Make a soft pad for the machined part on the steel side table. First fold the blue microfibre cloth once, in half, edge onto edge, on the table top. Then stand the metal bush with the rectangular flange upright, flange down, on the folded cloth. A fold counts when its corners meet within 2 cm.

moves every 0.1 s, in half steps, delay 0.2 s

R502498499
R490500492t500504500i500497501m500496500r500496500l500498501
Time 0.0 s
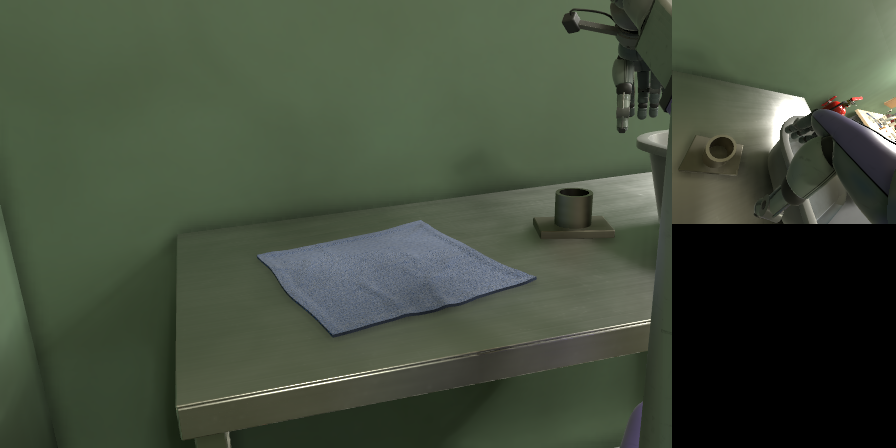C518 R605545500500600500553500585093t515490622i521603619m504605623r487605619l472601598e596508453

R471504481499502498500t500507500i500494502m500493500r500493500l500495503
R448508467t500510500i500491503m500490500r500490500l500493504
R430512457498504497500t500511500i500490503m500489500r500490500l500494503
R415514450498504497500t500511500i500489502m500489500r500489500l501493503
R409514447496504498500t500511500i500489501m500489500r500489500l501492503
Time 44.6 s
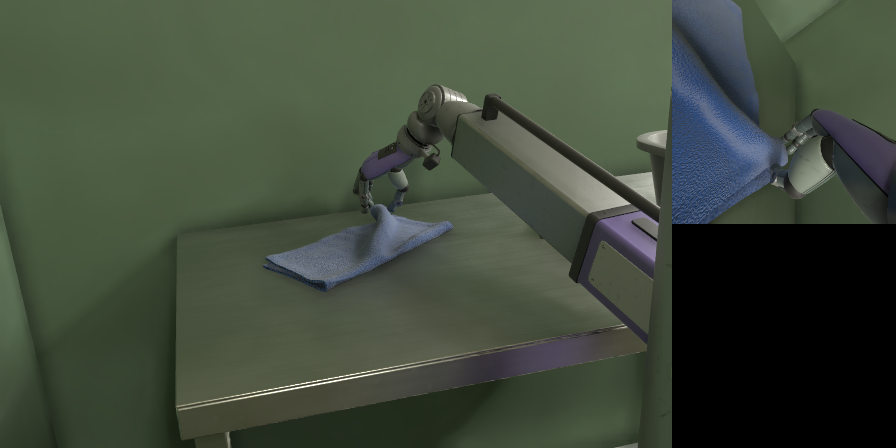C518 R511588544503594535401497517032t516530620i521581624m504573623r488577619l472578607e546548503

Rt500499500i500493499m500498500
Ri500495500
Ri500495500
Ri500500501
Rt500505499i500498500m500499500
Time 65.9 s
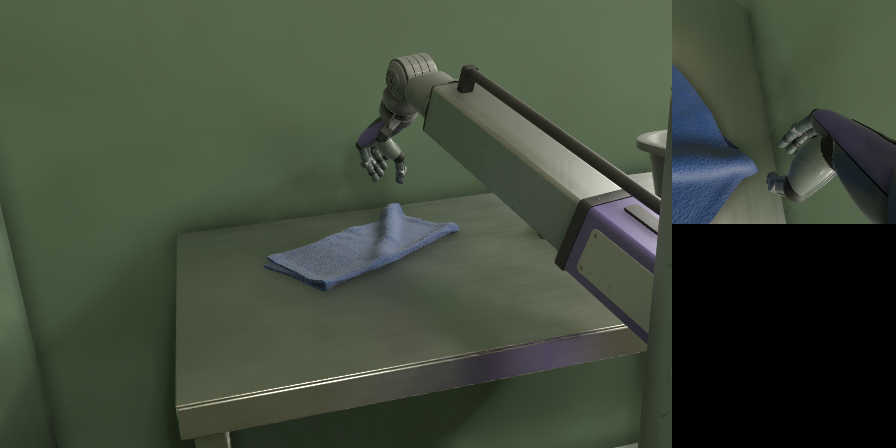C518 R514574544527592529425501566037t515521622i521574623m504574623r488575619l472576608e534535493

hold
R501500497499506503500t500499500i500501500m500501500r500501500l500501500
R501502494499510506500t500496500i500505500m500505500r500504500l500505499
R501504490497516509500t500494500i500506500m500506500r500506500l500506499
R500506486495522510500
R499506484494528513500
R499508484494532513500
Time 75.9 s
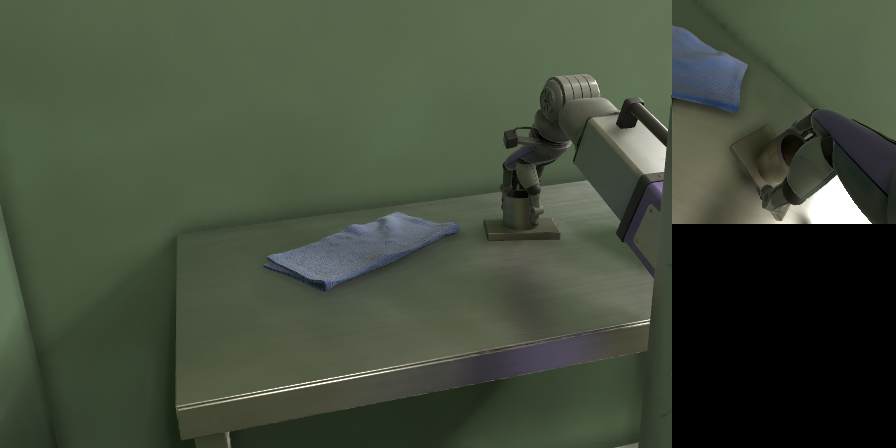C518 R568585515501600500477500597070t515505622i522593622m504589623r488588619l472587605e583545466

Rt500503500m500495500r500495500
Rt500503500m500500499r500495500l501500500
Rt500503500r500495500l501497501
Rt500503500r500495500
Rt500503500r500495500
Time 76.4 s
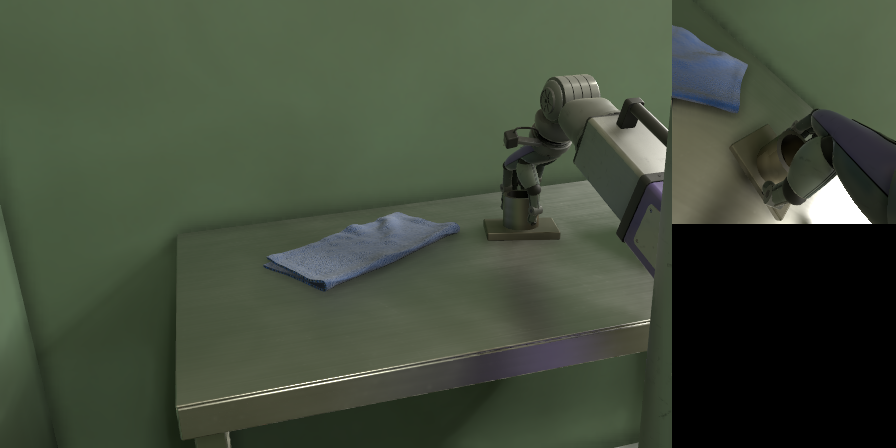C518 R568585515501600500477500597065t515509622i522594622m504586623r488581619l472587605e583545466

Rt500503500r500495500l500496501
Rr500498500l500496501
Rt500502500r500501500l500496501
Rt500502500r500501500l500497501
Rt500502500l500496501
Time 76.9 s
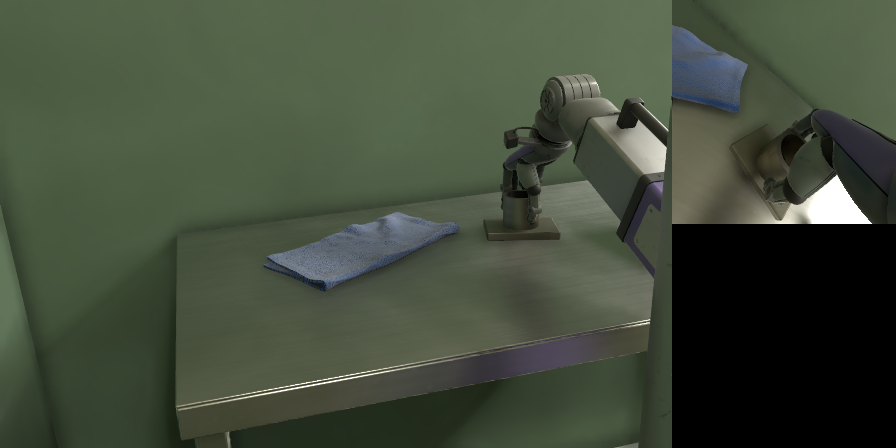C518 R568585515501600500477500597061t515513622i522594622m504586622r487576620l473581606e583545466

Rt500502500l500496501
Rt500502500l500495501
Rt500499499r500508500l500507499
Rt501513497i499492501m500496500l500509498
Rt502528493i499484502m500491500l500509498
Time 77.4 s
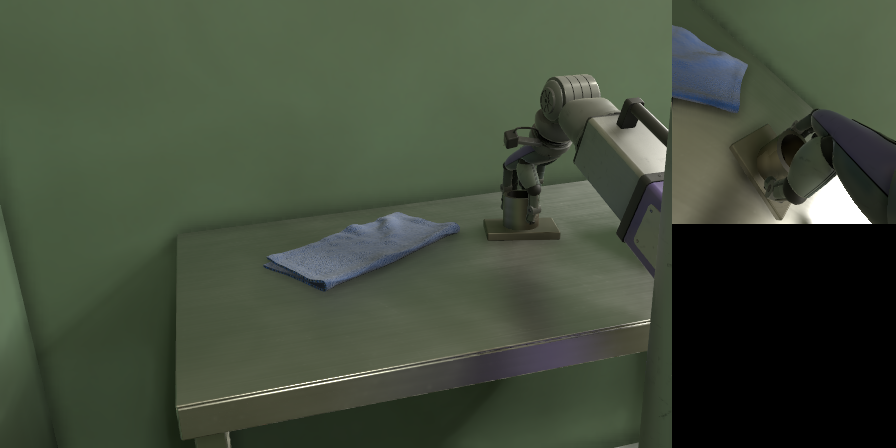C518 R568585515501600500477500597060t515515622i522594622m504586622r487577620l473576607e583545466

Rt503537488i499479501m500488499r500502500
Rm500488498r500495500
Rt503537487i499482501m501486498l500499500
hold
Rr500501500
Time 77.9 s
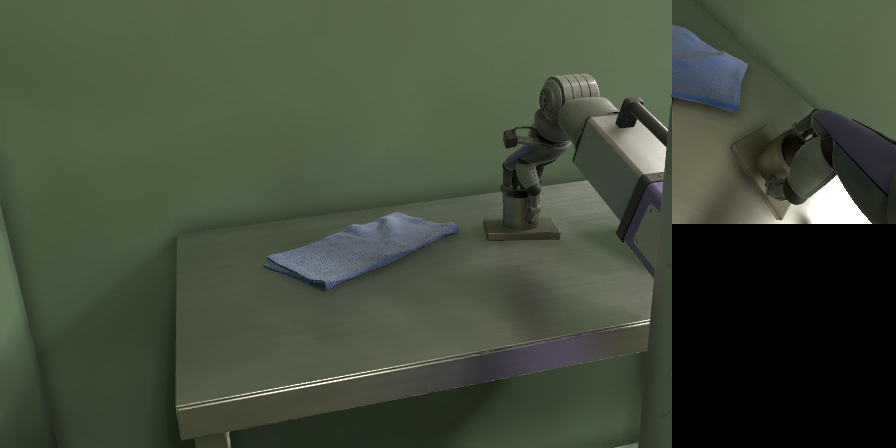C518 R568585515501600499477501597053t516517622i521586623m503585623r487582620l472585605e583545466

Rt503538486
hold
R502492496503498501500
R502478496503494501500m500488498r500498500
R492460495504484502500r500497500
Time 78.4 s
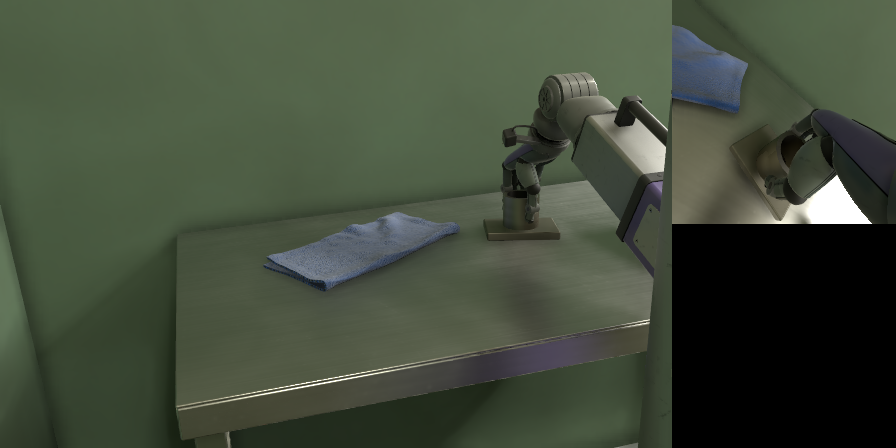C518 R568585515501600499477502597054t515517622i521587623m504584623r487582620l473584606e583545467

R477442494504476502500t503540485i500487500r500498500
R450442492503468501500t503539485m501487498r500502500
R421444489501466502500
R403460486501464502500
R395470485501464502500m500486497r500499500
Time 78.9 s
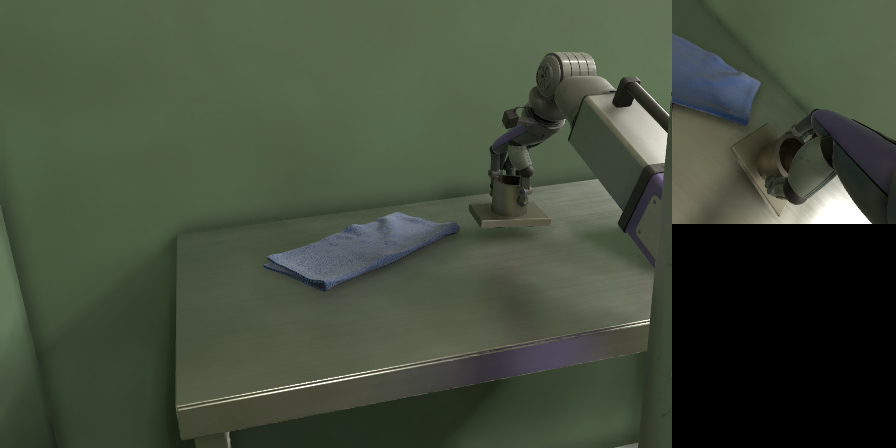C518 R559575514501600499456501590052t515517622i522584623m504585623r487581620l472584606e579536469

R397480483501464502500r500496499
R397482483501466502500
R398484485501466502500t504538485r500502500
R398488485501466502500
R396492486499464503500
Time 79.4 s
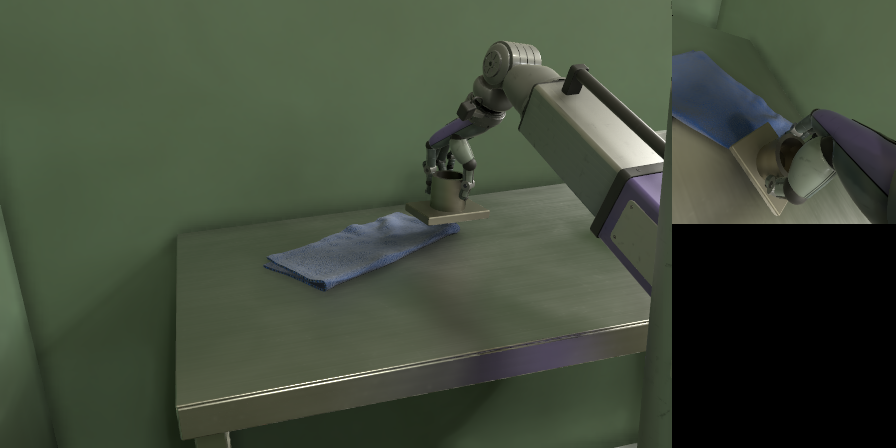C518 R534573511501600500433501574052t515517622i522585623m504585623r487578619l472584606e565533471

R395494485498464501500i499487500r500499500
R400496486501464502500r500496500
R412502485501466502500
R434512490501472502500t503536486i499485500m501484497r500502500
R465520494501478502500
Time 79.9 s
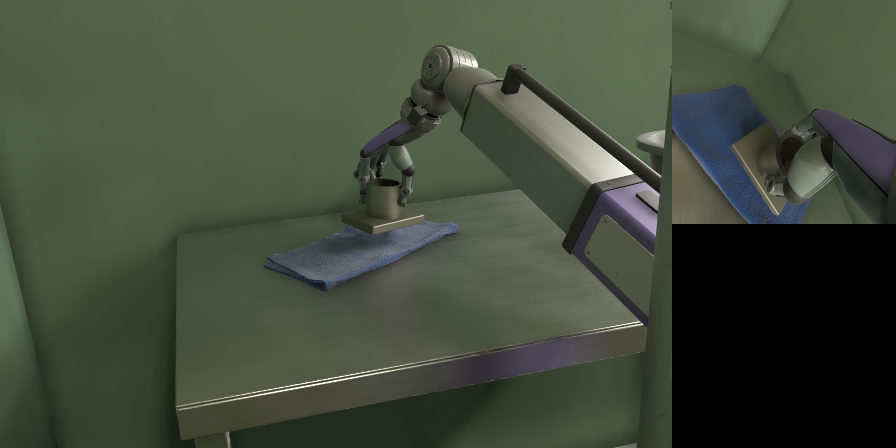C518 R506574507501600500411501546052t516519622i521586623m503586623r487579620l472584606e543534477

R488516496501486502500
Rt502535486r500499500
Rr500496500
R503488498
Rr500501500
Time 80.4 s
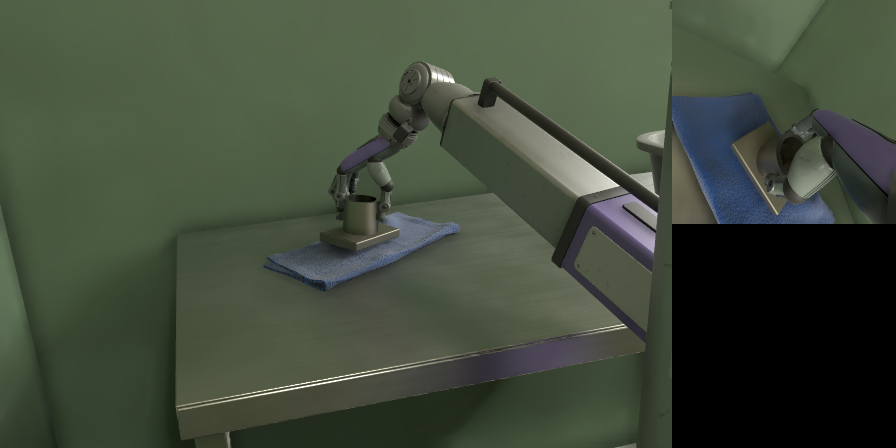C518 R501579506501600500407501536052t516519622i521586623m504586623r487581619l472584605e539538479

hold
R499490498501500497500
R494490499502500492500
R493492497502500489500t501535486r500499500
R493492497501500490500
R496494498500500493500
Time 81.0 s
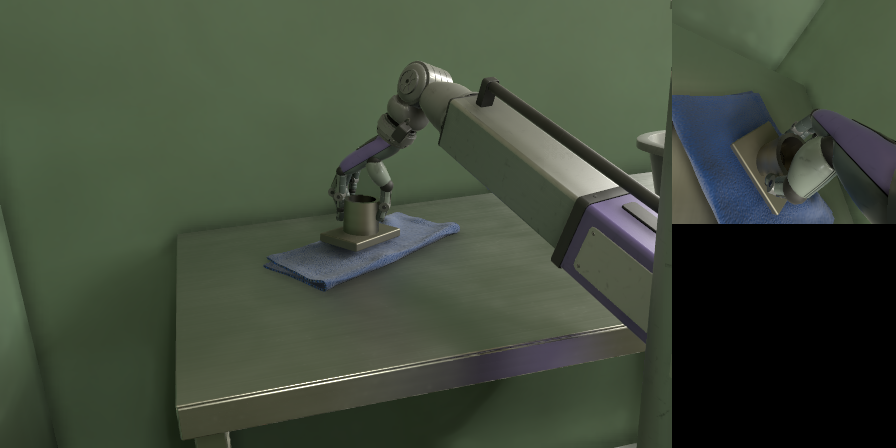C518 R500580507505600500407504537052t516519622i521586623m504586623r487581619l472584605e536537479

R499496498r500501500
R501498497
R502498496
R501498497r500499500
R502498499
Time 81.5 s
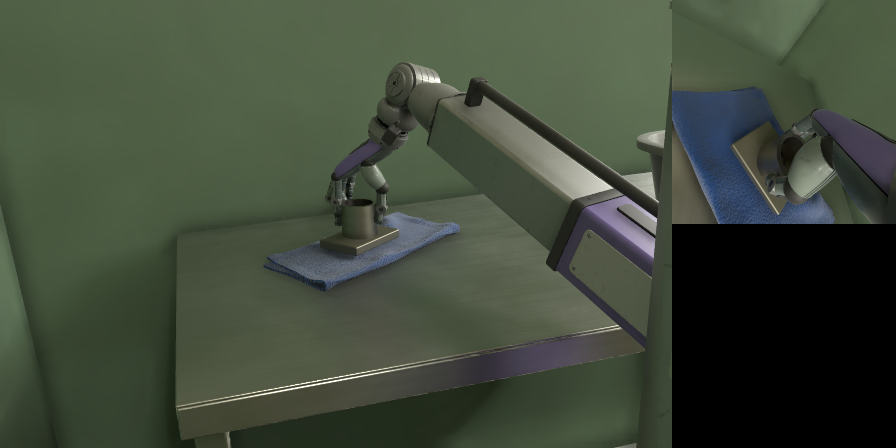C518 R500581506509600500407509537052t515519622i521586623m504586623r487581619l472584605e534538479

R502500499
R502504499r500501500
R502506499
R502490499
Rt503535487r500499500
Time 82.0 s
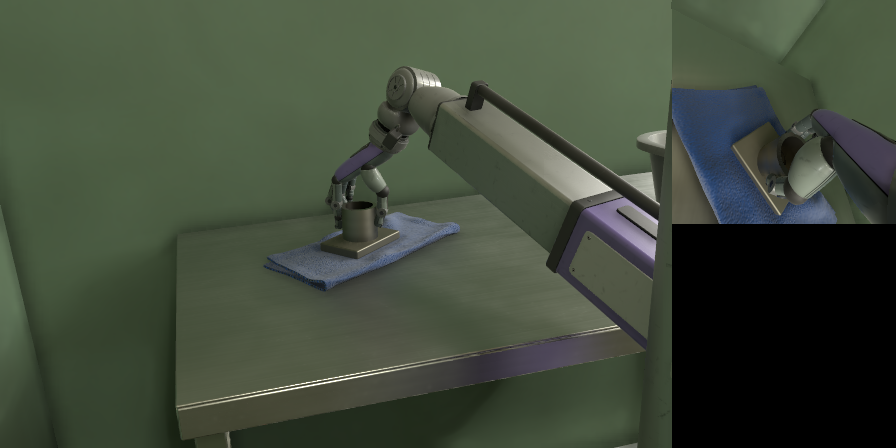C518 R500582506509600501407508537052t515519622i521586623m504586623r487581620l472584605e534539479

hold
hold
Rr500501500
hold
R502490499
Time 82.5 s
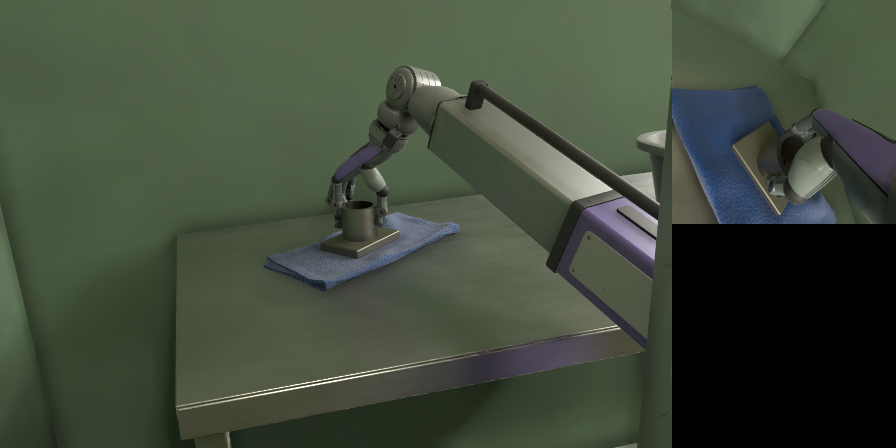C518 R500582506509600500407509536052t515519622i521586623m504586623r487582620l472584605e534539479

Rr500499500
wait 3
R502488499r500501500
hold
R501490497
hold
Rr500499500
hold
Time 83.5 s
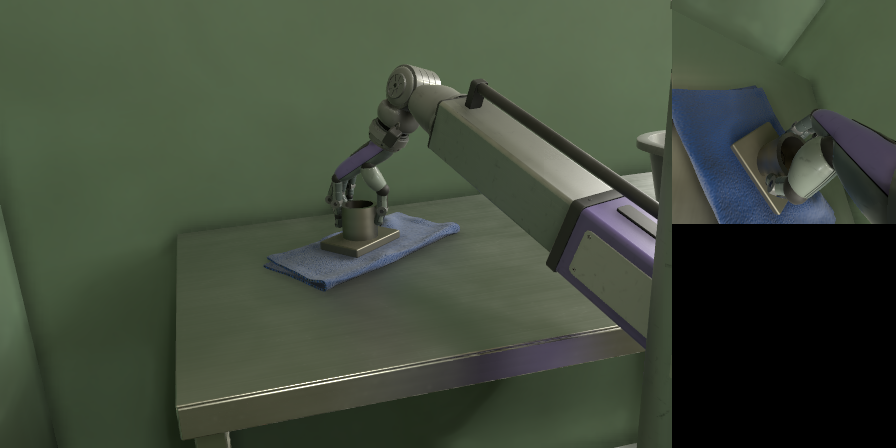C518 R500582506509600500407509537052t515519622i521586623m504586623r487581620l472584605e534538479

R502498499t501520495i500492501m500491499
Rt500502500i500499500m500499500r500501500
Rt500499500i500501500m500501500
Rr500502500l500501500
Rt500501500i500501500m500502500r500502500l500502500
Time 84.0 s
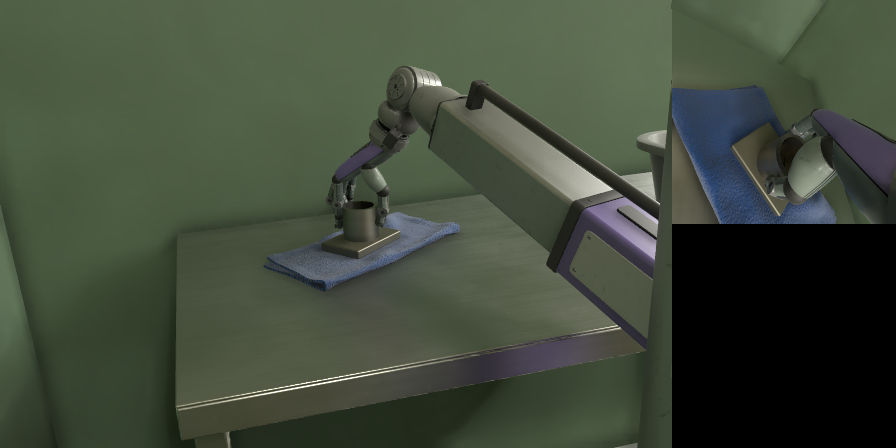C518 R500582506509600501407508537056t515516622i522587623m503587623r487581620l472584605e534539479

Ri500501500m500502500r500502500
Rt500498499i500504499m500505500r500505500l500504499
Rt500491499i500508498m500508500r500508500l500505498
Rt500485499i500508498r500509500l500507498
Rt500489500i500504499l500507497
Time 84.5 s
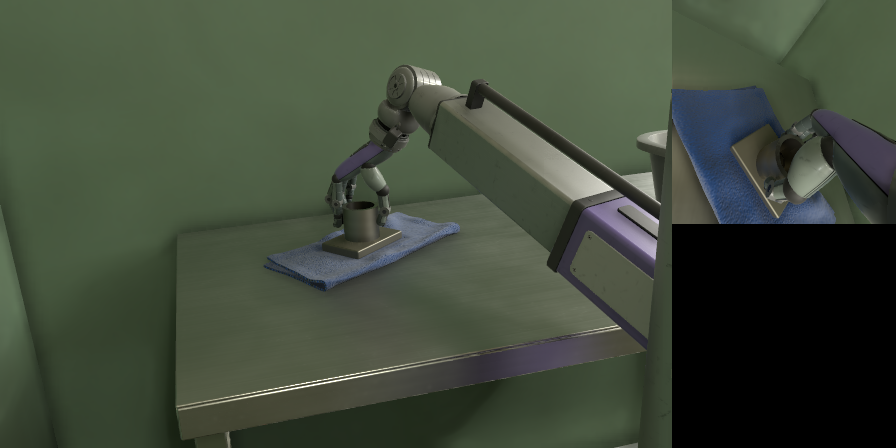C518 R500582506509600501407508537061t515514622i522590623m504590623r487585620l472587605e534538479

Rt500495500m501500500
Ri500498500
Rt500501500m500497499
Ri500498501m500497500l500499500
R502492499t500499500i499500500m500499500r500502500l499500500
R501476497m500501500
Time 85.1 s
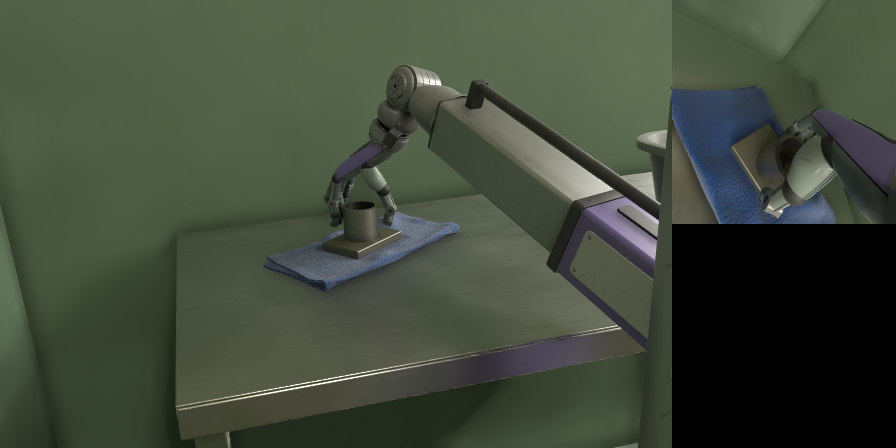C518 R500582506509600501407508537076t515503622i522594621m504594623r487593620l472595602e534539479

R501456497l500499501
R502434496t500499500i500499500
R509420492
R514414481
R518424476
